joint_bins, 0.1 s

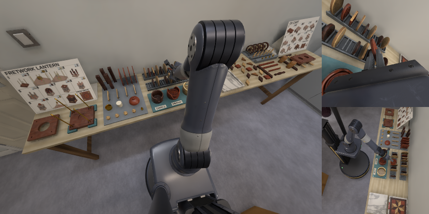R joints 9 32 102 -10 -10 -55, 626 -78 971, 82 -9 -57, 46 -49 74, 8. Torso joints 474. Base. Head -12 57. Camera 9 139 1486, 53 -11 -84, -20 -98 0

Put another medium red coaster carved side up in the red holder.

130 126 139 124 113 118 0 128 128 128 128 128 128
